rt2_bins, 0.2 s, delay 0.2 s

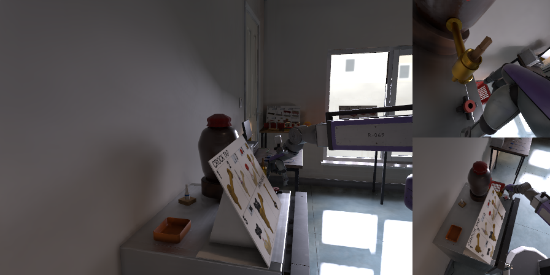R 434 -487 941, 0 0 -100, 57 -82 0, 61, tips 15 -7 122, 15 101 119, 6 36 87, -8 31 78, -19 33 70. Base. Camera 594 729 1324, 10 -98 -16, -99 -10 -2

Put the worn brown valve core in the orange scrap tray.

0 136 132 148 129 127 155 148 128 133 128 128 125 128 128 128 128 128 128 128 128 128 128 128 128 128
